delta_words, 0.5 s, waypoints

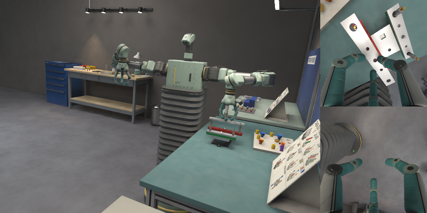R -268 244 1746, 0 100 0, -94 0 35, 63, tips 0 -39 147, 34 20 147, -34 20 147. L 444 370 1407, -2 100 -5, -46 -6 -89, 37, tips 0 18 149, 26 -16 146, -26 -16 145. Base. Camera 513, 2 23 97, 100 -7 0

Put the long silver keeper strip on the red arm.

R right 0 close 1t500499500i500500500m500500500 L down 14 away 1 tipnear 5 ccw 1 tipleft 3 close 15t500481491i497513497m503513497 B500500500
